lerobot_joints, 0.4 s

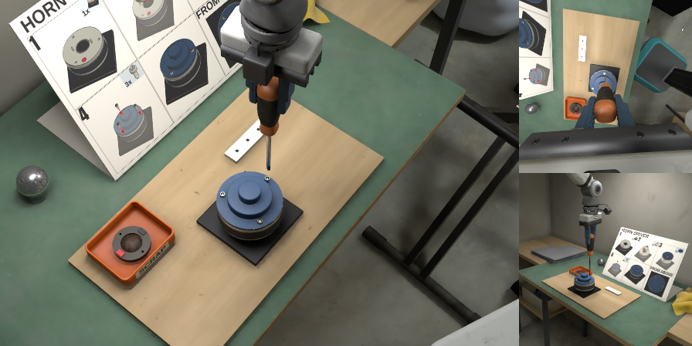R joints -26 22 105 0 53 -102, 511 218 279, 0 0 -100, -79 -61 0, 29. Torso joints 587. Camera 0 494 1014, 48 -24 -84, -45 -89 1
{"j1.pos": -25.8, "j2.pos": 21.7, "j3.pos": 105.2, "j4.pos": 0.0, "j5.pos": 53.2, "j6.pos": -101.6, "grip.pos": 26, "t1.pos": 586.9}

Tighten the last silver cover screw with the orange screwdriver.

{"j1.pos": -25.8, "j2.pos": 22.0, "j3.pos": 104.9, "j4.pos": -0.1, "j5.pos": 53.4, "j6.pos": -121.9, "grip.pos": 0, "t1.pos": 586.9}
